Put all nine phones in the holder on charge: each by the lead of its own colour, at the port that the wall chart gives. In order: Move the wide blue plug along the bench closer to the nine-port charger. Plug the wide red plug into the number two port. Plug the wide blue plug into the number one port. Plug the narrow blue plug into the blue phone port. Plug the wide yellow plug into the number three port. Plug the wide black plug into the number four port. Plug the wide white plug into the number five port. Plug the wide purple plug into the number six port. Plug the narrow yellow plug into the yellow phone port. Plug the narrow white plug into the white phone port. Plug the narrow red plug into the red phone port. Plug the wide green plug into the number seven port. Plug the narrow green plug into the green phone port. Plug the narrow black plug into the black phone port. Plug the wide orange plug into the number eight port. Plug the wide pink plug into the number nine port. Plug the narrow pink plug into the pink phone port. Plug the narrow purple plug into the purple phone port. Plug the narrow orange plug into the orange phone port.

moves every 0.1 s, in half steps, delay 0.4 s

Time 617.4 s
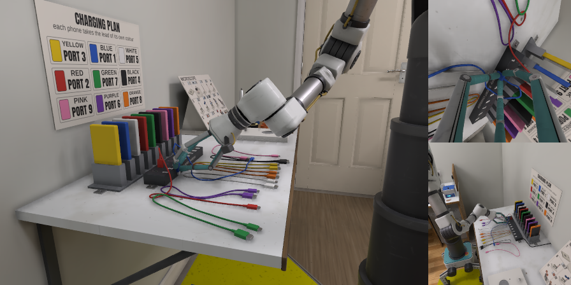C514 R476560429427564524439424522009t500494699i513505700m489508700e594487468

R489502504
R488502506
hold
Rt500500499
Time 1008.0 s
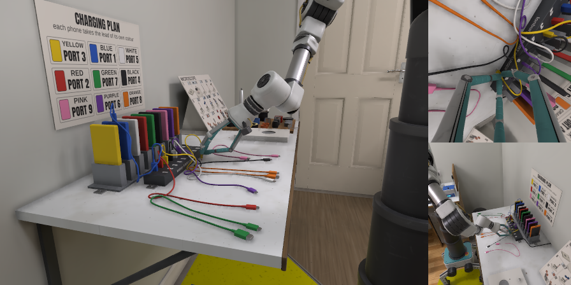C514 R491561465432570521433428521002t500499697i510505700m490505700e588451500

hold
hold
hold
hold
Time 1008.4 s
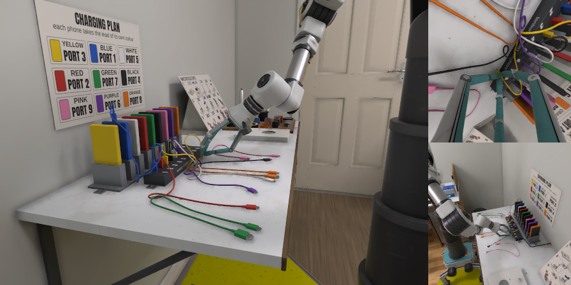C514 R491561465432570521433428520005t500494699i509505700m491505700e588451500

hold
hold
Rt500497500
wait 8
R498498496516500505500
R495494494531500506500
R490494490537500508500
R484494495534500505500
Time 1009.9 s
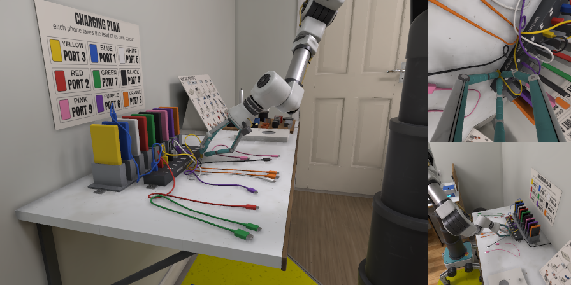C514 R491561465432570521433428520007t500491699i509505700m491505700e588451500

R483498500522500504500
R484500501
R486500505e480502493
R489500504
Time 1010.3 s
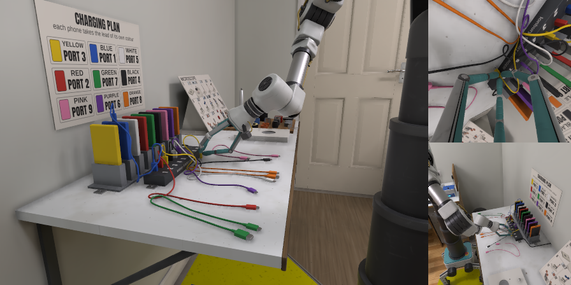C514 R489559465429563533436424507007t500491699i509505700m491505700e584456496

R492500504
hold
hold
hold
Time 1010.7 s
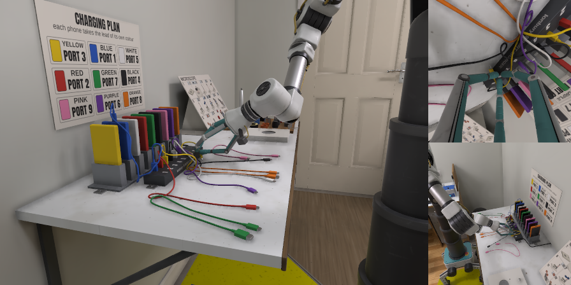C514 R486559466429560536436423503007t500491699i509505700m491505700e581457495

hold
hold
Ri506504499m494503499
hold
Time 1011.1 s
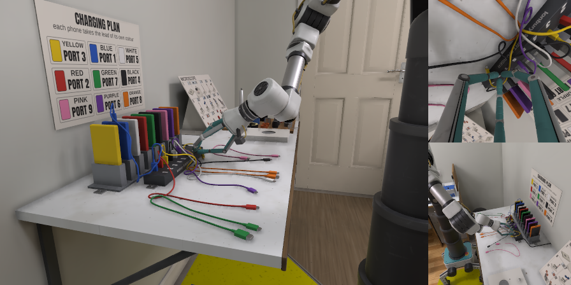C514 R485559466429561536436423503007t500491699i509505700m491505700e581457494

Ri507504500m493504500
Ri506503501m494504501
Ri504502501
hold
hold
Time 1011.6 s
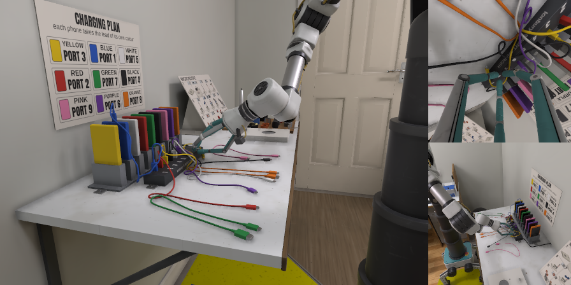C514 R485559466429561536436423503015t500491699i515509699m485508699e581457494

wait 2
R506488499
R508476499
R511464498503498500500
R514462498506494495500
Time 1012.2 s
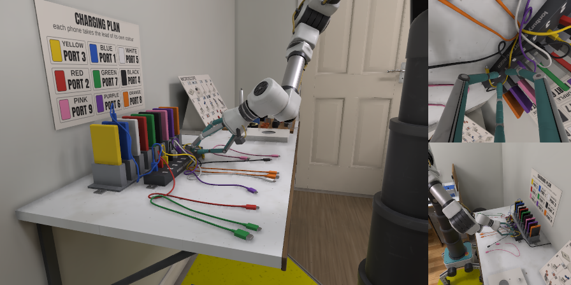C514 R485559466429561536436423503022t500491699i519511700m481511700e581457494

R514468501511484488500
R514474501516476482500
R512482504521470478500e494458521
R510484503522468477500
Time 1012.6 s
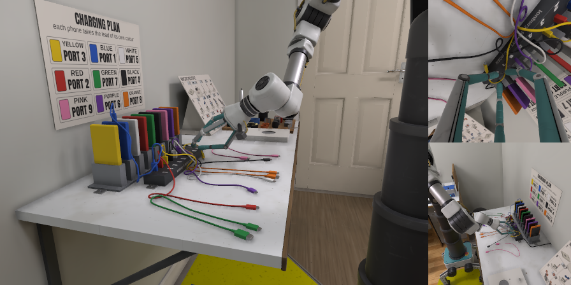C514 R487553466429561535435424500022t500491699i519511700m481511700e583455497

R509490504524468475500
R509492504522468474500
R509492504524468475500
R508492503522468474500
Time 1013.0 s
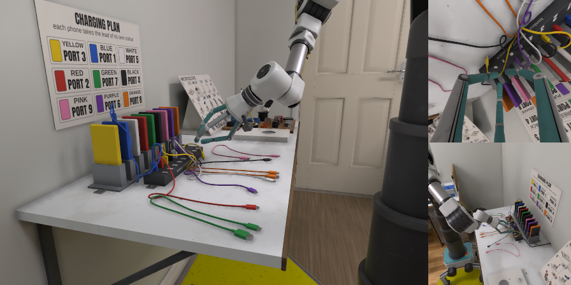C514 R489550466431565531428433482022t500491699i519511700m481511700e583448500

R509494504524468475500
R508494503521468476500e497480508
R508496503522468477500
R505496504522468477500
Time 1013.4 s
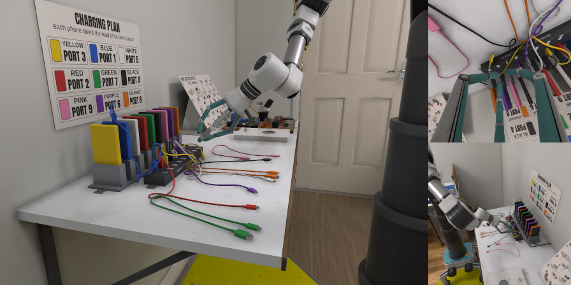C514 R490548466436572527425450457023t500491699i519511700m481511700e582442503

R503496502524468475500e489486502
R503498502522468474500
R504498501522468474500
R503500502524468475500e480492497
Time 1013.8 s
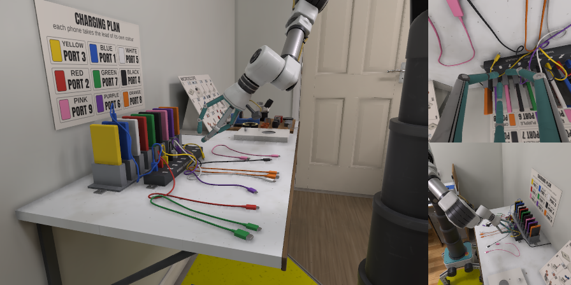C514 R492548466441577526428465440023t500491699i519511700m481511700e581439504

R499500502524468475500
R500502500524468475500e476496495
R499502502522468477500
R499504502522468477500e469494492
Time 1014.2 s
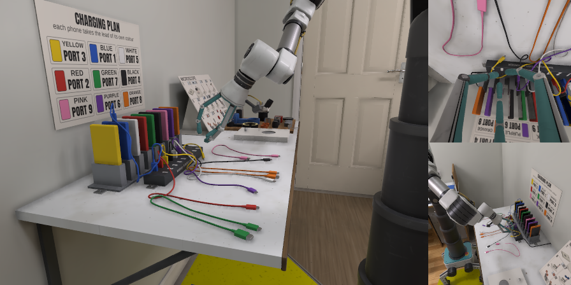C514 R492547467448581526438485423023t500491699i519511700m481511700e579436504

R497504500522468474500e470500490
R497504500522468474500
R496506499524468475500
R496506502524468475500e459498484
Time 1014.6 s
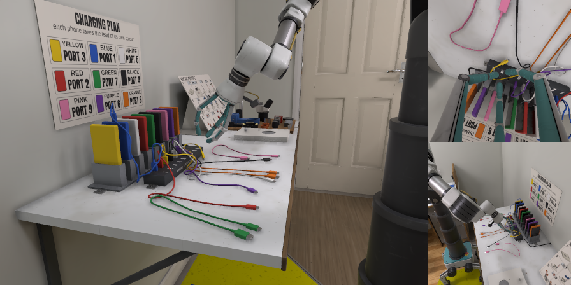C514 R492548467456585528456506411023t500491699i519511700m481511700e576435503

R494508501524468475500e463508482
R494508501524468475500
R494510498522468477500
R493508500522468477500e458504479
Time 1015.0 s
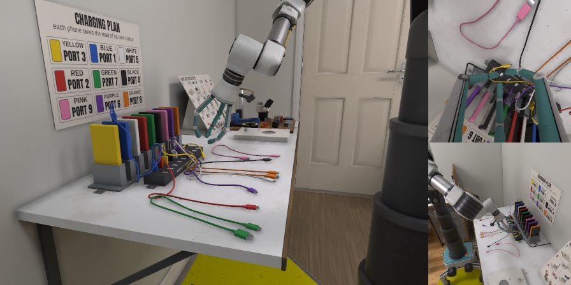C514 R492549468463587532476524406023t500491699i519511700m481511700e570435502

R493510500524468475500e464510478
R494510501524468475500e464512475
R496512499524468475500
R493510500522468477500
